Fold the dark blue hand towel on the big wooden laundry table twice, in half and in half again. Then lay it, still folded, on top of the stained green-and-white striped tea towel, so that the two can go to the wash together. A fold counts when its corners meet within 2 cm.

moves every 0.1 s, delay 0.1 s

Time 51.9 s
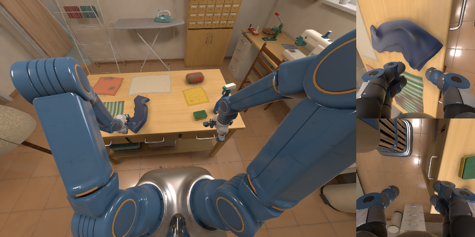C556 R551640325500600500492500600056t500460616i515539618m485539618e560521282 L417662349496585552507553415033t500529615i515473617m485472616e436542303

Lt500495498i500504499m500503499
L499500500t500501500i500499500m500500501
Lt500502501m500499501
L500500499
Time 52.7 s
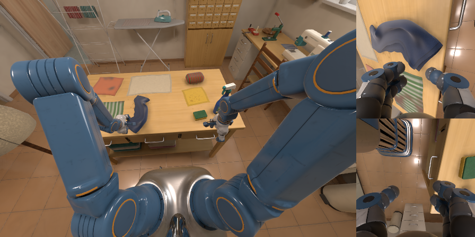C556 R551639325500600500492500600056t500460616i515539618m485539618e560521282 L417662349496585552507552415033t500529616i515473617m485473617e436542303

L494510529508500501500
L492514539512500501500
L493515537513500501500
L495515528512500501500
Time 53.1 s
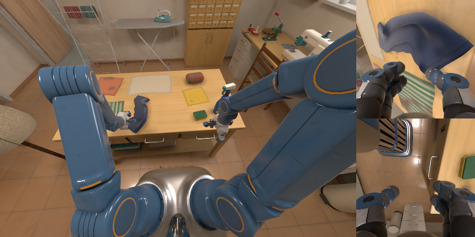C556 R551640325500600500492500600056t500460616i515539618m485539618e560521282 L414666362495578563507563423034t500529616i515473617m485473617e436550309

L497515516510500501500
L498515507506500501500
L499515502503500500500
L500512500
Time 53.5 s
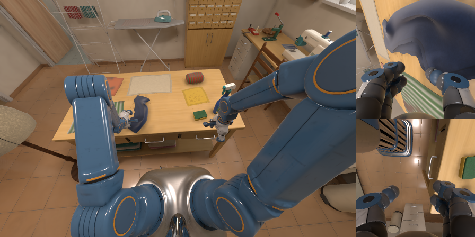C556 R551639325500600500492500600056t500460616i515539618m485539618e560521282 L413673368494570571506571430034t500529616i515473617m485473617e436561316

L500508500
L500504499
L501502498
L502501495
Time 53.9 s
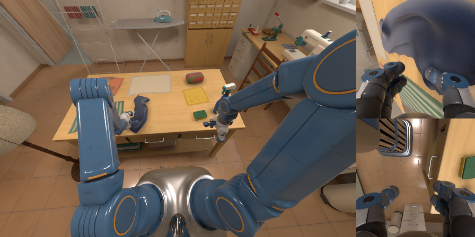C556 R551639325500600500492500600056t500460616i515539618m485539618e560521282 L413676369495569572506572431033t500528616i515473617m485473617e436565318

L505501490
L507501485t500503501
L508501481e508498501
L509500480
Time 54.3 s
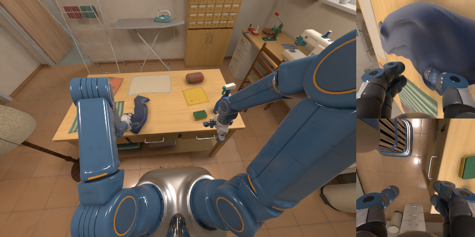C556 R551639325500600500492500600056t500460616i515539618m485539618e560521282 L415676364494569572506572431032t500527615i515473617m485473617e436564317

L510501479t500504501
L510501478
L510501478t500504501
L509501480
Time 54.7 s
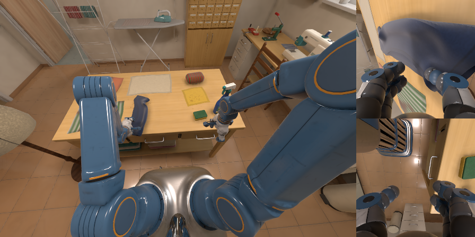C556 R551639325500600500492500600056t500460616i515539618m485539618e560521282 L419676355494569572506572431032t500528616i515473617m485473617e439563317

L508501483t500505501
L506501487
L504500492
L502498495
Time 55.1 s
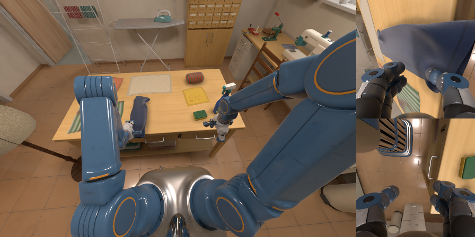C556 R551639325500600500492500600056t500460616i515539618m485539618e560521282 L422676349494569572506572431033t500529616i515473617m485473617e440563318

L501495498
L500490499
L500483499
L501484496t500505500i500494501m500494500
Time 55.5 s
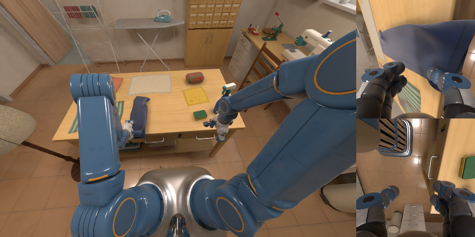C556 R551639325500600500492500600056t500460616i515539618m485539618e560521282 L422672348495569572506572431037t500532616i515473617m485473617e440558315

L502490490501500500500t500509500i500488501m500488500
L503495482502500500500t500510499i500487500m500487500e501500501
L504497475502500500500
L506498468503500500500
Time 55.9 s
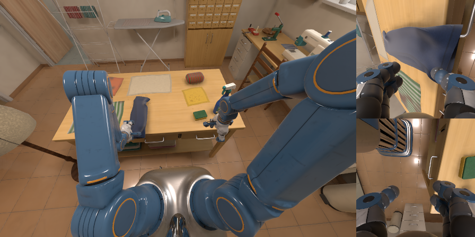C556 R551640325500600500492500600056t500460616i515539618m485539618e560521282 L423669343495568573506573432055t500540616i515463618m485463618e440556314

L507498462t500502500i500497500
L506498469502500500500
L502499486
hold
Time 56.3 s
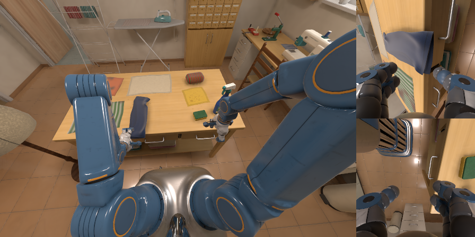C556 R551640325500600500492500600056t500460616i515539618m485539618e560521282 L426668329494566575506575434061t500543616i515459617m485459618e437560316

hold
hold
L499519497507500501500
L498537495514500502500e486577523
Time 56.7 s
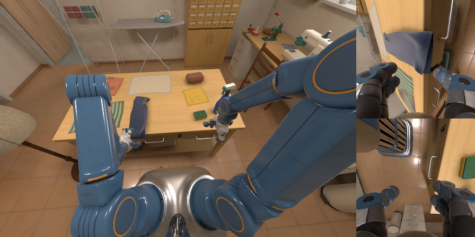C556 R551640325500600500492500600056t500460616i515539618m485539618e560521282 L426669330494564576505577436061t500543616i515459617m485459618e437561316

L497540495516500501500e484584516
L497534496516500501500
L499526497515500501500
L500518500513500501500
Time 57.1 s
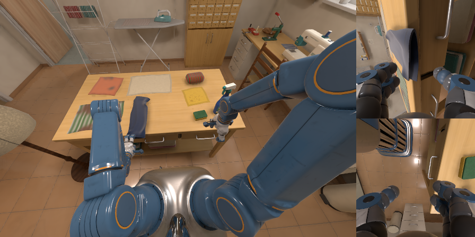C556 R551639325500600500492500600056t500460616i515539618m485539618e560521282 L425685327493545589504589455062t500543616i515459617m485459618e430593322

L499510511508500501500
L498504522
L498501527
L498501527t500497500i500503500m500503500
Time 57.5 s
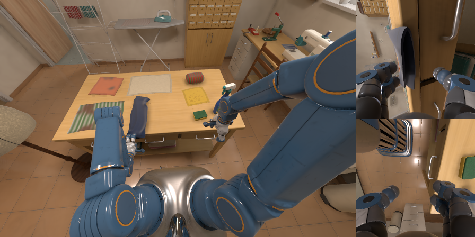C556 R551639325500600500492500600056t500460616i515539618m485539618e560521282 L424689334493536593503593465062t500543616i515459617m485459618e428603321

L498500519t500495500i500505500m500505500
L499499510t500495500i500505500m500505500
Lt500495500i500505500m500505500
L500499500t500495500i500505500m500505500
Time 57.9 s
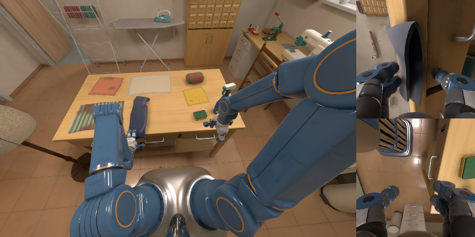C556 R551639325500600500492500600056t500460616i515539618m485539618e560521282 L423689341493536593503593464054t500539616i515463618m485463618e429599322

L500499499t500495500i500505500m500506500
L500499499t500495500i500505500m500506500
L500498499t500495500i500505500m500506500
Lt500495500i500506500m500506500
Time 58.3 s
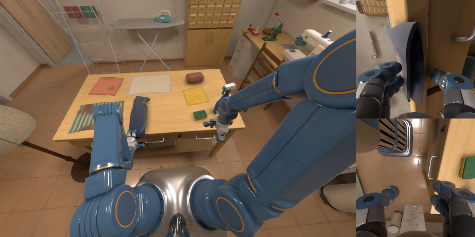C556 R551639325500600500492500600056t500460616i515539618m485539618e560521282 L423689341493536593503593464042t500533616i515468618m485468618e429599322

L500499499t500495500i500506500m500506500
L500498499t500500499i500506500m500507500
L500498499t500501500i500507499m500507499
L500498499i500507499m500508499
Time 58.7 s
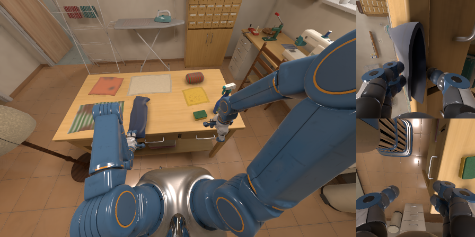C556 R551639325500600500492500600056t500460616i515539618m485539618e560521282 L423688341493536593503593464036t500531616i515472618m485472619e429598322

L500498499i500507499m500508499
L500498498i500507499m500508499
L500498498i500507499m500508499
L500498498i500507499m500509498
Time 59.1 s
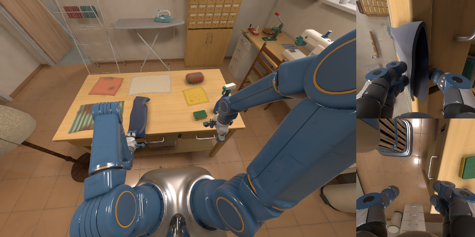C556 R551639325500600500492500600056t500460616i515539618m485539618e560521282 L423687341493536593503593464032t500532616i515477618m485477619e429598322

L500498497i500507499m500509498
L500498497i500507499m500510500
L500497497i500507499m500510501
L501497497i500508501m500511500
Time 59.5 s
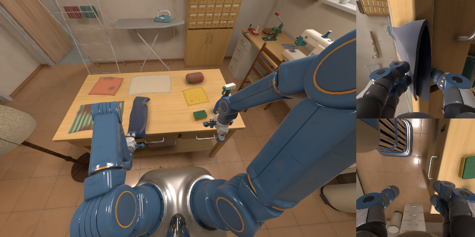C556 R551639325500600500492500600056t500460616i515539618m485539618e560521282 L423686340493536593503593464027t500532616i515482618m485482620e429597322

L501497498i500508502m500510498
L500497498i500509500m500509497
L500497498m500504499
L500496497i500507498
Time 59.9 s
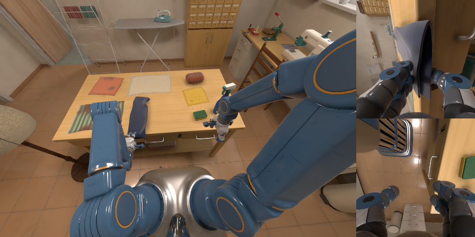C556 R551639325500600500492500600056t500460616i515539618m485539618e560521282 L423685339493536593503593464021t500532616i515488621m485488621e429596322

hold
hold
Li500504498
hold
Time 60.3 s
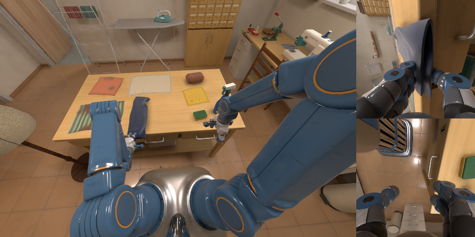C556 R551639325500600500492500600056t500460616i515539618m485539618e560521282 L423684338493536593503593464017t500532616i515493619m485491620e429595322

Li500503499
Lt500499500i500499500
Lt500495498i500503498m500504498
Lt500490497i500508496m500508496
Lt500488496i500511494m500510495
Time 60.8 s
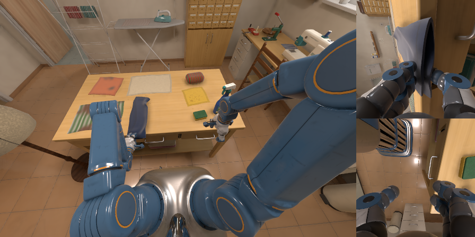C556 R551639325500600500492500600056t500460616i515539618m485539618e560521282 L424684338493536593503593464014t500529615i515494619m485493619e429595322

hold
Lt500492497i500511493m500509495
Lt500493498
hold
Li500510494m500509495
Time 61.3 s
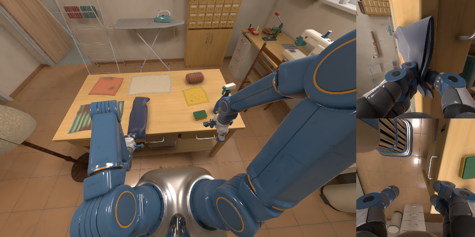C556 R551639325500600500492500600056t500460616i515539618m485539618e560521282 L423683338493535593503594465002t500521614i515497617m485496618e429595322

Lt500493497
L500500498498500499500
L500494494492501499500e507479502
L500487489485502499500
L500483486482503499500
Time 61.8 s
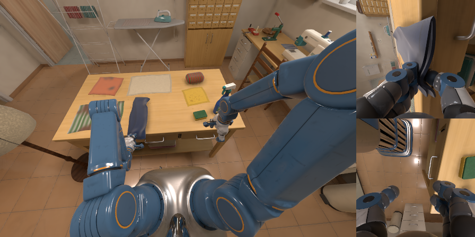C556 R551639325500600500492500600056t500460616i515539618m485539618e560521282 L424682337494540591503592460001t500521614i515498617m485497617e430591322

L500482485482503499500
L500481485482503500500
L500481485482502500500
L500481484482501500500
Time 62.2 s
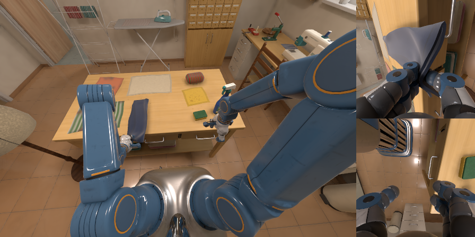C556 R551639325500600500492500600056t500460616i515539618m485539618e560521282 L424675331498563577502577437000t500521614i515499616m484499616e435569319

L500481484482502500500
L500481484482502500500
L500481483481501500500e509455468
Re503501499 L500480484481501499500e504458463
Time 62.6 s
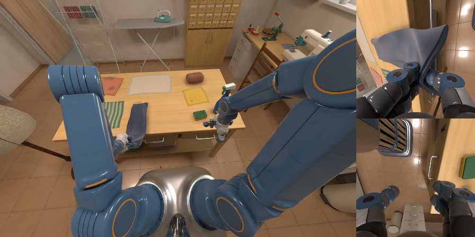C556 R551640325500600500492500600056t500460616i515539618m485539618e560521282 L424665323500584555500555416000t500522614i515499616m484500615e440543305

L501480485482502499500e495462458
L500479487484501500500e487468457
L501479490486501500500e476474455
L501481492488501500500e462483452
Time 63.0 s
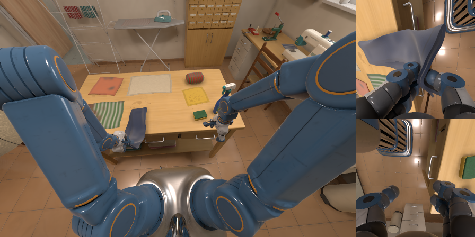C556 R551639325500600500492500600056t500460616i515539618m485539618e561521282 L424657317501594534499534406000t500522614i515500616m484500615e438530291

L499484494490500501500e457493457
L497485497492499502500e466498466
L499487497493500501500e481500477
L501488497493500500500e491499486
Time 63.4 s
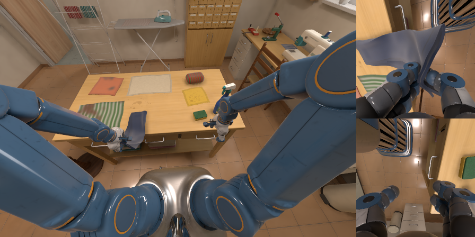C556 R551639325500600500492500600056t500460616i515539618m485539618e561521282 L424650315500598519499519402000t500522614i515500616m484501615e422526273

L502488499493500499500
L502488514494499499500
L503488531495497500500
L504492542495496500500
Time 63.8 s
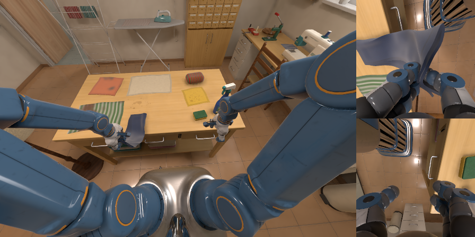C556 R551639325500600500492500600056t500460616i515539618m485539618e561521282 L424644317500600510499510400000t500522615i515500616m484501615e420526269

L503497547496496500500
L500504549497496500500
L498509548496497500500
L498514544494498499500
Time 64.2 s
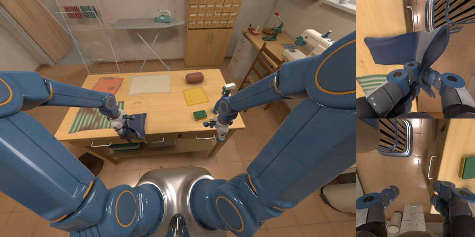C556 R551640325500600500492500600056t500460616i515539618m485539618e561521282 L425643337500600503506503400000t500522615i515500615m484501615e420532282

L498520540492498499500
L497526536491499500500
L497529530491500500500
L499519517494500500500
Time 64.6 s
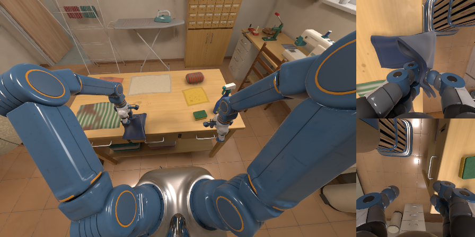C556 R551640325500600500492500600056t500460616i515539618m485539618e561521282 L424652355501600490508490401000t500522615i515500615m485501615e421548301

hold
L500499500501500500500
hold
hold
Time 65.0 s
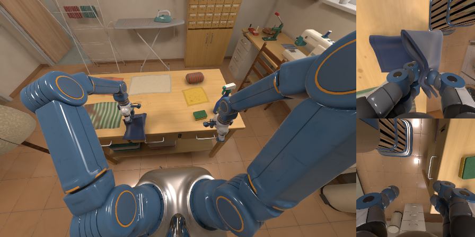C556 R551639325500600500492500600056t500460616i515539618m485539618e561521282 L423657360502599485508485401000t500522615i515501615m485501615e421555307

hold
hold
hold
hold
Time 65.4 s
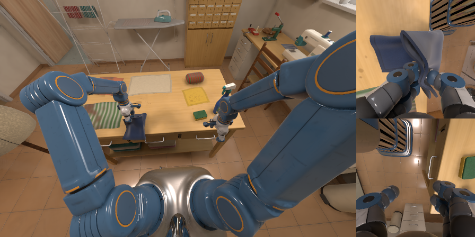C556 R551640325500600500492500600056t500460616i515539618m485539618e561521282 L423657360502599485508485401000t500522615i515501615m485501615e421555307

hold
hold
hold
hold
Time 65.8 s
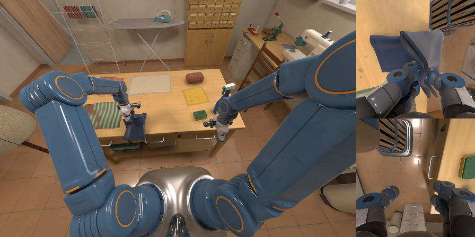C556 R551640325500600500492500600056t500460616i515539618m485539618e561521282 L423657360502599485508485401000t500522615i515501615m485501615e421555307

hold
L496506514497500500500
L492513527494500500500
L491517529492500499500
L492517526493500499500
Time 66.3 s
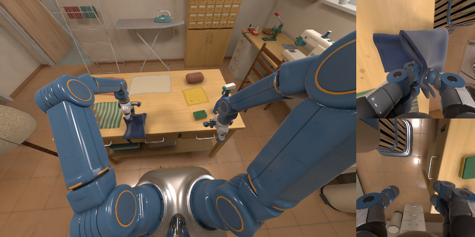C556 R551639325500600500492500600056t500460616i515539618m485539618e561521282 L422659366502598481508481402000t500522615i515501615m485501615e422563312

L495517520495500500500
L497516515496500500500
L498516511499500500500
L499517508502500501500
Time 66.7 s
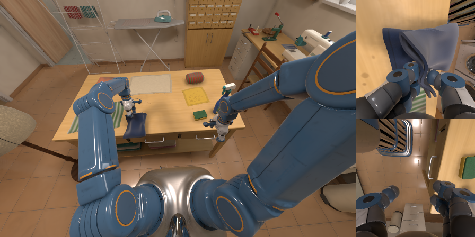C556 R551639325500600500492500600056t500460616i515539618m485539618e561521282 L419667375503596471508471405000t500522615i515501615m484501615e427584320

L499516506503500501500
L500514504
L500509502502500500500
hold
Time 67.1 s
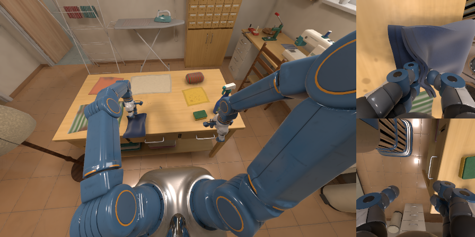C556 R551640325500600500492500600056t500460616i515539618m485539618e561521282 L419675378503596474508474404000t500522615i515501615m484501615e428592321

hold
hold
hold
hold
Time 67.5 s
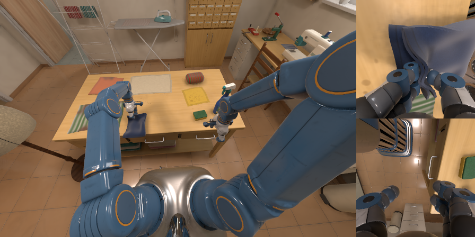C556 R551640325500600500492500600056t500460616i515539618m485539618e561521282 L419675378503597475508475404000t500522615i515501615m484501615e428592321

L500499500
L500498500t500497498i500498501m500496502
Lt500506500i500480504m500479505
L500498500t500513501i500469503m500466503
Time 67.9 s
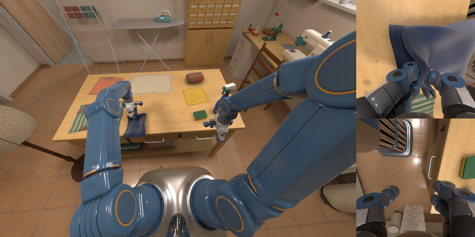C556 R551640325500600500492500600056t500460616i515539618m485539618e561521282 L419675378503597475508475404001t500523615i516499616m484500615e428592321

Lt500515502i500467502m501468502
L500498500t500511501i500477500m501477500
Li500485499m500485499
L500498499t500502500
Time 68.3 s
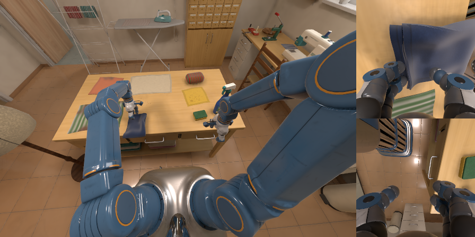C556 R551640325500600500492500600056t500460616i515539618m485539618e561521282 L419674378503597475508475404043t500536616i516471618m485471619e428591321

L500498499m500495499
L500498500
L500498500
Lt500502500i500497500m500497500
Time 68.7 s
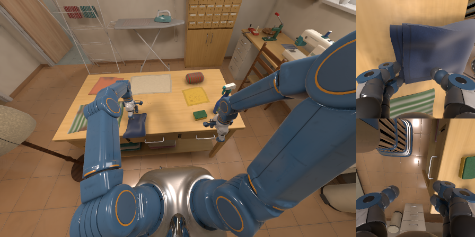C556 R551640325500600500492500600056t500460616i515539618m485539618e561521282 L419673378503597475508475404050t500537616i516465618m485465618e428591321

L500498501502500500500t500503500i500496500m500497500
L500497505505500501500m500497500
L499497511507500501500
L499497516509500501500t500502500i500498500m500497500
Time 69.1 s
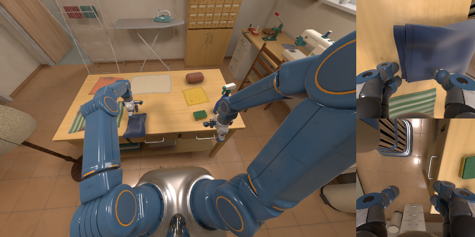C556 R551640325500600500492500600056t500460616i515539618m485539618e561521282 L419673380502598480508480402055t500540616i516462618m485462618e428588321

L498498519511500501500t500507500i500493500m500492500
L498498521512500501500m500493500
L498499521514500501500
L499498519515500501500t500502500i500498500m500498500
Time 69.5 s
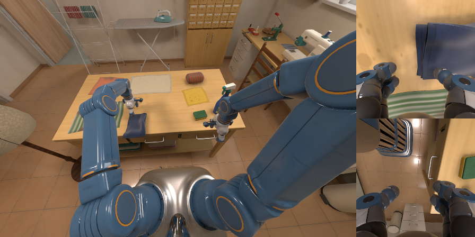C556 R551640325500600500492500600056t500460616i515539618m485539618e561521282 L418672389500600496508496400066t500545616i516457618m485456618e427587320

L499491510511500500500t500506500i500494500m500494500
L500483501506500500500t500506500i500494500m500494500
L500478494
L501477488499500500500
